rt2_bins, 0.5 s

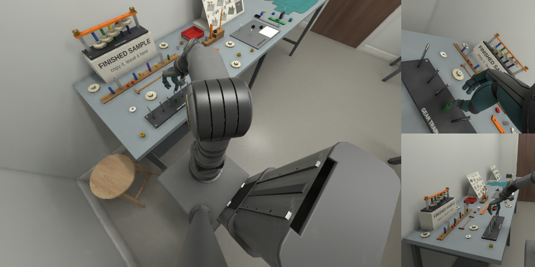R 387 -125 104, 4 5 -100, 96 27 5, 22, tips 12 22 104, 20 57 105, 6 57 105. Base. Camera -18 113 551, 31 -32 -90, -72 -69 0

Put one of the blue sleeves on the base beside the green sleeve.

0 204 180 127 124 131 110 181 128 128 128 128 128 128 128 128 128 128 128 128
